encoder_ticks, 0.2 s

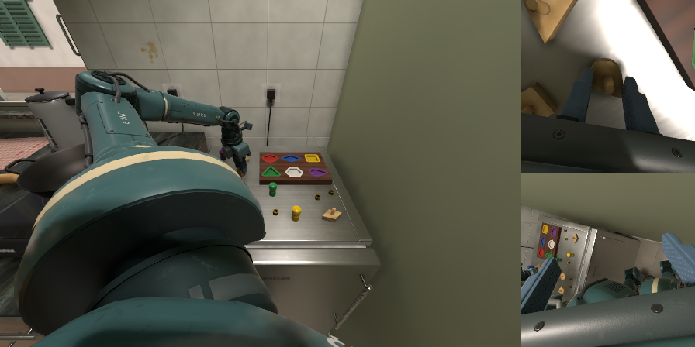R joints 31 132 44 97 -27 99 -126, 187 -237 580, 60 31 -74, -2 -92 -40, 110. L joints 45 106 -70 91 -77 56 -6, 306 631 33, 18 3 -98, 17 -99 0, 32. Torso joints 379. Base. Head 60 38. Camera 72 75 469, 39 68 -62, 87 -50 0
2396,3546,2552,3147,1736,3169,620,110,2563,3251,1246,3082,1168,2683,1982,32,379,0,0,2048,2731,2481

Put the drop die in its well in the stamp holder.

2396,3546,2552,3147,1736,3169,620,110,2563,3252,1247,3083,1168,2683,1982,0,379,0,0,2048,2731,2481
